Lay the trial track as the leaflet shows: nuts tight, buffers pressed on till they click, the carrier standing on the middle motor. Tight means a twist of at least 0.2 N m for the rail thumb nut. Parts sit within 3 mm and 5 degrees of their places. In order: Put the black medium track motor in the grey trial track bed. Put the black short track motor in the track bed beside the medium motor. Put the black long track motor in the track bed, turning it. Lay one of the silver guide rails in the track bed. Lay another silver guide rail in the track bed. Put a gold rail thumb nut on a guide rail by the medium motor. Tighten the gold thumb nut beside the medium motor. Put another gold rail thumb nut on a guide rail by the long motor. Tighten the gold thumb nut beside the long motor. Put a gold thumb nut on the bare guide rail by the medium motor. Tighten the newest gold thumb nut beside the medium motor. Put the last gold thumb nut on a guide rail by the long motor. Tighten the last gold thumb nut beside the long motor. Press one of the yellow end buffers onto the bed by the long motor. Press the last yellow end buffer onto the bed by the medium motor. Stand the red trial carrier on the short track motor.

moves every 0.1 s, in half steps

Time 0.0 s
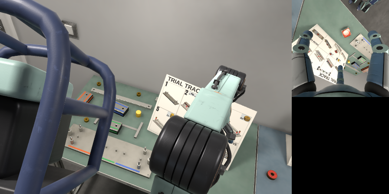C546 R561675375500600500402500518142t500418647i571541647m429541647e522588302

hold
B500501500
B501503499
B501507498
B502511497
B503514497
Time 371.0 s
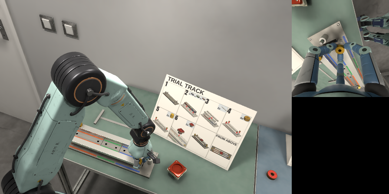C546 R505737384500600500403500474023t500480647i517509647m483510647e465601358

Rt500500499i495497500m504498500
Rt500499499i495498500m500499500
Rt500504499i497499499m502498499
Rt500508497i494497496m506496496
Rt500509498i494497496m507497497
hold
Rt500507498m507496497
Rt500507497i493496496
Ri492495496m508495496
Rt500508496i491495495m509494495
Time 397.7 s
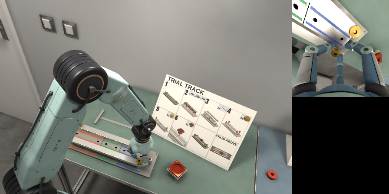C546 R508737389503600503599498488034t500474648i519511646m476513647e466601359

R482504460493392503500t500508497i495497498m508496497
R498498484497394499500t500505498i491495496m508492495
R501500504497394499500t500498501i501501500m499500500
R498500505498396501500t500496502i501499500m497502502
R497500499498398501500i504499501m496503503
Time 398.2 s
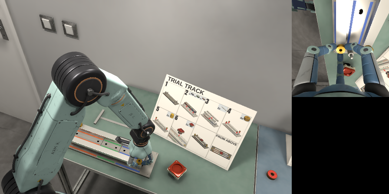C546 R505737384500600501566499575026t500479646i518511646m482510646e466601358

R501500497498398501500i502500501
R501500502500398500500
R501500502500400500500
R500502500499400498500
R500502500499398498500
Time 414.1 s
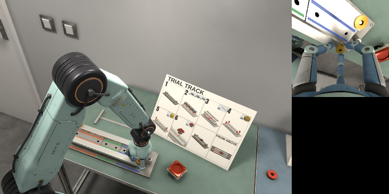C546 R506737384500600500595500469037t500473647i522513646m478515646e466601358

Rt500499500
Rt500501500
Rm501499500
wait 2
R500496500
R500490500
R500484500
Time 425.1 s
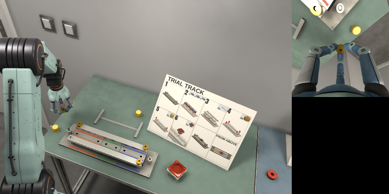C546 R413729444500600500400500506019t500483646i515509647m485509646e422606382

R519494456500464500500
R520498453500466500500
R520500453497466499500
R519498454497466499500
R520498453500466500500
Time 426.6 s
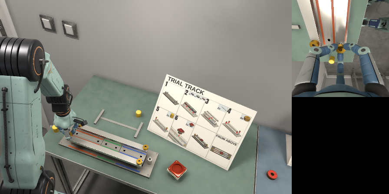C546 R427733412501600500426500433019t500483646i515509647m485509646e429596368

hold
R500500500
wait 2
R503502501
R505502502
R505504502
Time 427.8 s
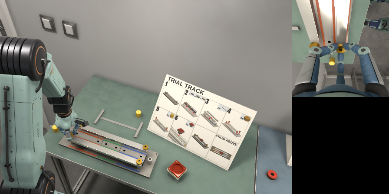C546 R428735413501600500426500433019t500483646i515509647m485510646e429597369

hold
R500500500
Ri489494494m508495496
hold
hold
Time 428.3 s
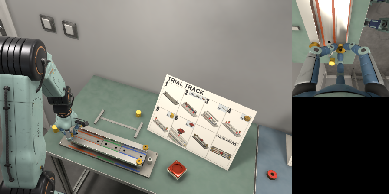C546 R428735413501600500426500433018t500483646i515509647m485509646e429597369

hold
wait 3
R499500498
hold
R499500498
hold
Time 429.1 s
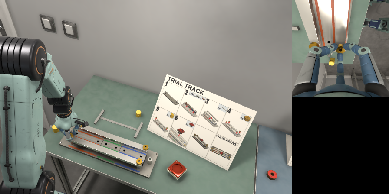C546 R428735412501600500426500433018t500483646i515509647m485509646e429597369

R500502500
hold
R500502500
R500504500
hold
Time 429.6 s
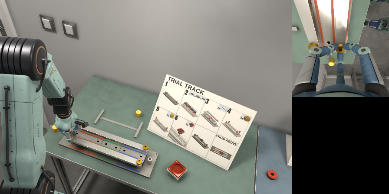C546 R428736412501600500426500433019t500483646i515509646m485509646e429597370

R500502500
R500500500t501507497i490493495m508497496
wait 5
R500500500500510500500
R500500500502530499500
R500502500503556501500
R500502500501582502500
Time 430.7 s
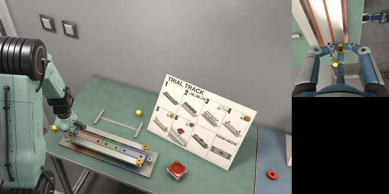C546 R428736412501600501413501452019t500483646i515508647m485510645e429597369

R500500500500596500500
R500500500500600500500
R500502500501604502500
R500502500501606502500
R498500501500606500500t501507497i489495495m507495497
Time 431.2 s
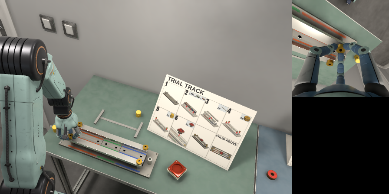C546 R428736412500600501410500543019t500483646i515508647m485510645e429597370

R498500501500604500500
R499500503500604500500
R501500502501604502500t501507497i488494495m507496497
R501502502503604501500
R500502500502606499500
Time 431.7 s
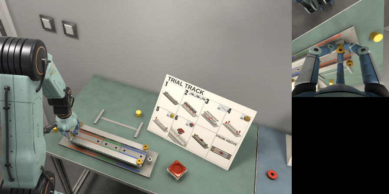C546 R428736412500600501485499599019t500483646i515508647m485509646e429597370

R501500502500604500500
R501500502501604502500
R501500502501604502500
R501502502500602500500
R501502502500604500500
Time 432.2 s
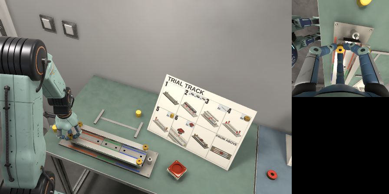C546 R428736412500600500573500568019t500482646i515508647m484508646e429597370

R500500500500604500500
R500500500502604499500
R500502500502606499500
R501500502501604502500
R501500502501602502500
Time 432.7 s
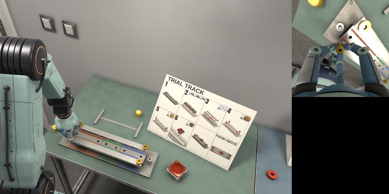C546 R428736412500600501598500478019t500483646i514508647m484508646e429597370

R501502502500604500500
R500500500500602500500
R500500500500596500500
R500502500500574500500
R500502500500548500500
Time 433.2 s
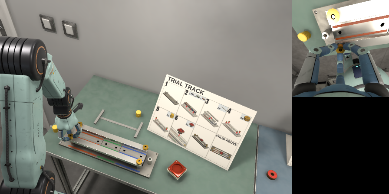C546 R428736412500600500545500411019t500483646i514509647m484509646e429597370

R500502500500520500500
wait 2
R500500500500500500500t501506498i492495496m506497497
Rt500502499i497498498m502499499
Rt500499500i501500500m499500500
Rt500497500i502501500m497501500
Rt500496500i503502500m496502500
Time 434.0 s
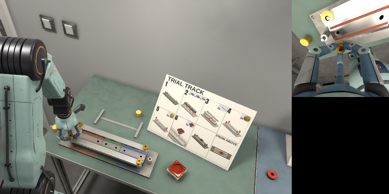C546 R428736412500600500536500407022t500481647i516509647m483509646e429597370

Rm497502500
Ri504502500m499501500
Rt500499500
Ri502501500
hold
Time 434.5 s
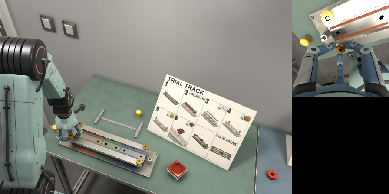C546 R428736412500600500536500407030t500478647i520512647m480511646e429597370

Rm500501500
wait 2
R500500500500480500500
R500500500500454500500
R500500500500430500500
R502500499500410500500
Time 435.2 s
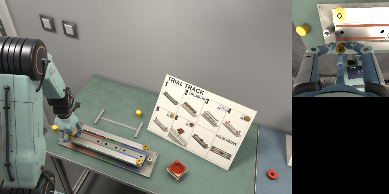C546 R428736412500600501570500428030t500478647i520512647m480512646e429597370

R500502500500400500500
R500502500499400498500
R500500500499400498500
R498500501500398500500
R498500501500398500500
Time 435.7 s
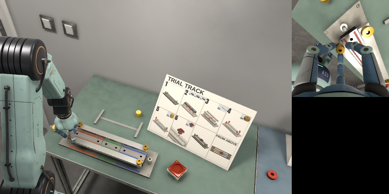C546 R428736412501600501599499515030t500478647i520512647m480512646e429597370

R500500500500402500500
R501500502498400501500
R501500502499400498500
R500500500499400498500
R499500498500400500500
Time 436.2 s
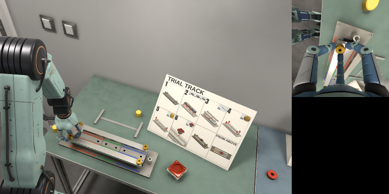C546 R428736412501600501546499589030t500478647i520512647m480512646e429597370

R500500500498400501500
R500500500500400500500
R500500500500400500500
R500500500499400498500
R501500502499400498500
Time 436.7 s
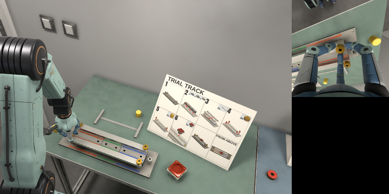C546 R428736412501600501454500589030t500478647i520512647m480512646e429597370

R501500502500398500500
R500500500500400500500
R502500499499400498500
R500500500499400498500
R500500500500402500500
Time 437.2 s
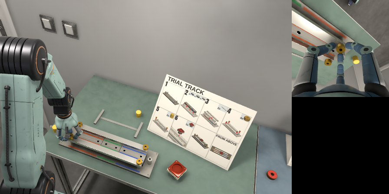C546 R428736413500600501401500514030t500478647i520512647m480512646e429597370

R500500500500400500500
R499500498499400498500
R499500498499398498500
R500500500500398500500
R500500500500400500500
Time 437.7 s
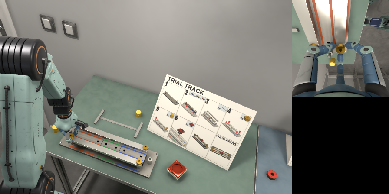C546 R428736412500600501430501428030t500478647i520512647m480512646e429597370

R500500500499404498500
R500500500499422498500
R500500500500442500500
R500500500500468500500
hold
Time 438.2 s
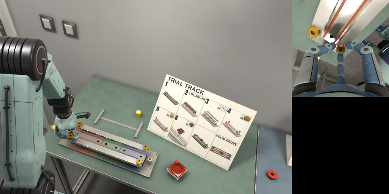C546 R428736412501600501478501403030t500478647i520512647m480512646e429597370

hold
Rt500505500i495497499m504498500
hold
Rt500505500i495497500m504498500
Rt500505500i496498500m504497500
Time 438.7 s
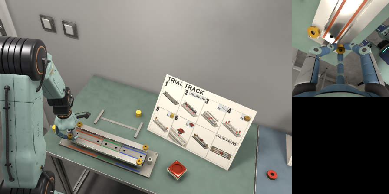C546 R428736412501600501477501403021t500483647i516510647m483510647e429597370

Rt500501500i499500500m500499500
Rt500503498i495497497m504497498
R500500500t500506496i491495495m509495495
Rt500508496i490494495m510494495
Rt500507497
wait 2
R500500500500520500500
R500500500500546500500
R500498500501572502500
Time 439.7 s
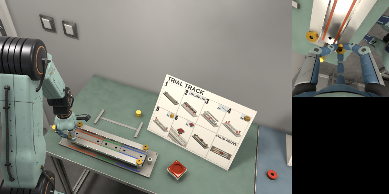C546 R428736412501600500455501410019t500484646i516508646m485510646e429597370

R501498502501588502500
R501498502500598500500
R500498500500602500500
R500498500500602500500
R500498500500600500500
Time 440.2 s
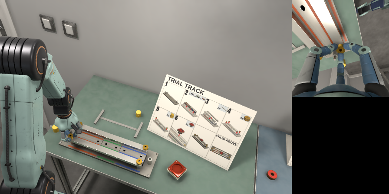C546 R428736412501600500402501482019t500484646i516508646m485510646e429597370

R500500500500602500500
R500500500501600502500
R500498500501600502500
R500498500500602500500i489497495m507494496
R498498501500600500500
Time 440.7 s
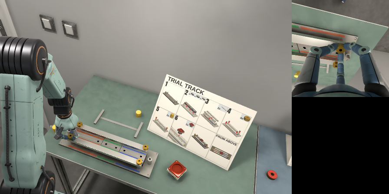C546 R428736412500600500427500569019t500483646i516508646m485509646e429597370

R498498501500602500500
R501498502502602499500
R501498502502602499500
R500498500501600502500
R501498502501600502500
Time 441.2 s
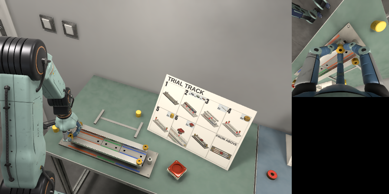C546 R428736412500600500513500599019t500483646i515509646m485509646e429597370

R501498502500602500500
R500498500500602500500
R500498500502600499500
R500498500502600499500
R500498500501602502500
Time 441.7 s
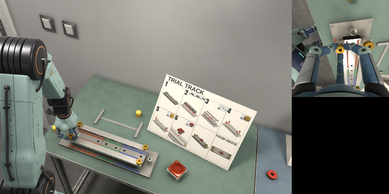C546 R428736412501600500588499547019t500483646i515509646m484509646e429597370

R501498502501602502500
R501498502500600500500i491496496
R500498500500600500500
R500498500502600499500
R501498502502602499500
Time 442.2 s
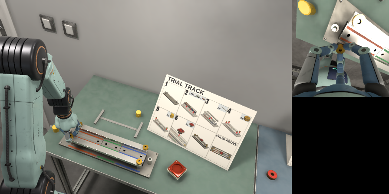C546 R428736412501600501590500456019t500483646i515509646m484509646e429597370

R501498502500600500500
R500498500500598500500
R502498499500578500500i492495496
R502498499500558500500
R500498500500532500500t500506497i494495496m507495496
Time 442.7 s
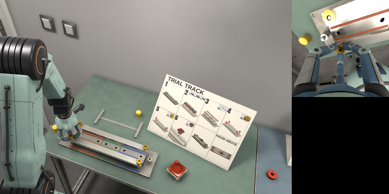C546 R428736412501600500538500408019t500483646i515509646m484509646e429598370

Rt500507497i493495496m508495496
Rt500506498i494496497m507496497
hold
Rt500504498i495497498m505497498
Rt500501499i498499499m502499499
Rt500499500i501500500m499500500
Rt500497500i503501500m497501500
Rt500496500i503502500m497502500
hold
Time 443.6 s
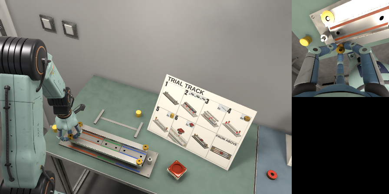C546 R428736412501600500537500407025t500480647i518510647m481511647e429597370

Rm499500500
Rt500499500
Rt500499500
Ri501500500
Rm500501500
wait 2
R500500500500480500500
R500500500500454500500
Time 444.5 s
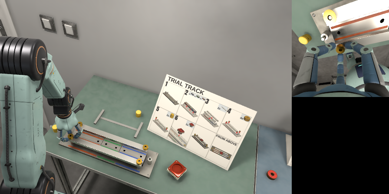C546 R428736412501600500547500412029t500478647i520511647m480512647e429597370

R500500500500428500500
R501500502500410500500
R501500502500404500500
R500500500500398500500
R499500498500398500500
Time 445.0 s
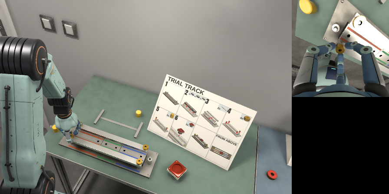C546 R428736412500600501597500478029t500478647i520511647m480512647e429597370

R500498500500398500500
R500500500500400500500
R502500499499400498500
R500500500499398498500
R498500501500400500500
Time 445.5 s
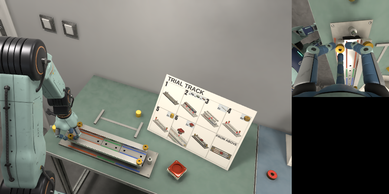C546 R428736412501600501575499566029t500478647i520511647m480512647e429597370

R500500500500400500500
R502500499500400500500
R500500500499400498500
R500500500499400498500
R501500502498398501500
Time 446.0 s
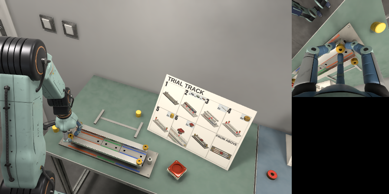C546 R428736412500600501490499599029t500478647i520511647m480512647e429597370

R501500502498398501500
R500500500499400498500
R499500498499400498500
R500500500500400500500
R500500500500400500500
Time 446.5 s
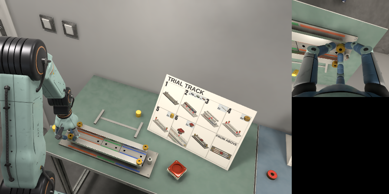C546 R428736412500600501414500550029t500478647i520511647m480512647e429597370

R500500500499400498500
R498500501499400498500
R498500501500400500500
R500500500500400500500
R500500500500400500500
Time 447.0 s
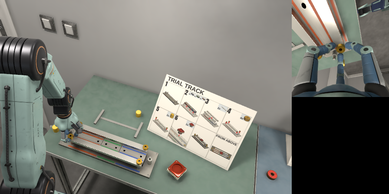C546 R428736412500600501409501459029t500478647i520511647m480512647e429597370

R500500500499398498500
R500500500499400498500
R500500500500404500500
R502500499500420500500
R502500499500442500500
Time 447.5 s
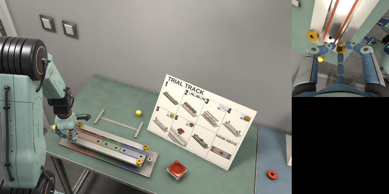C546 R428736412500600501469501405029t500478647i520511647m480512647e429597370

R500500500500468500500
hold
hold
Rt500505500i495498500m504497500
hold
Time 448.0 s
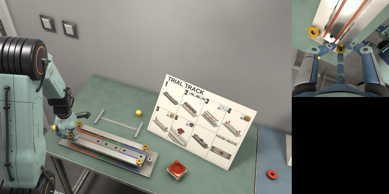C546 R428736412500600501478501403025t500480647i518510647m482511647e429597370

Rt500505500i495498500m504497500
Rt500505500i499500500m505497500
Rt500505500m501500500
Rt500503498i495497497m505497497
Rt500505497i490494495m508495495
hold
Ri492495497
Ri492496497m507496497
R500500500
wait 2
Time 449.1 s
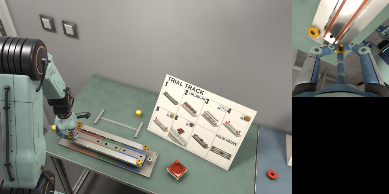C546 R428736412500600501477501403019t500484647i516509647m484509647e429597370

R500500500500520500500
R500500500500546500500
R500500500500570500500
R500500500500588500500
R500500500500600500500
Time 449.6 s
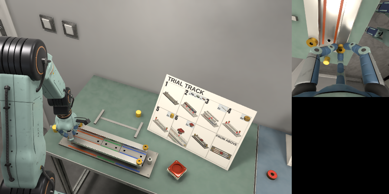C546 R428736412501600500434501425019t500484647i516509647m484510647e429597370

R500500500501600502500t500506497i490496496m508494496
R498500501501600502500t500507496i489495495m509494495
R498500501500600500500
R501500502500602500500m509494495
R501500502500602500500i489496495
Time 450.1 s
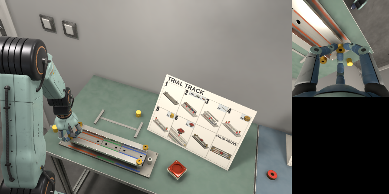C546 R428736412500600500400500509019t500484646i516508647m485509646e429598370

R501500502500602500500
R500498500500602500500
R500498500503600501500
R501500502503600501500
R501498502500600500500
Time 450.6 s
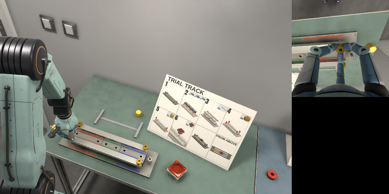C546 R428736412500600501450500587019t500483646i516508647m485509646e429597370

R501498502500600500500
R501500502500600500500
R501498502501602502500
R501498502501600502500
R501500502502602499500
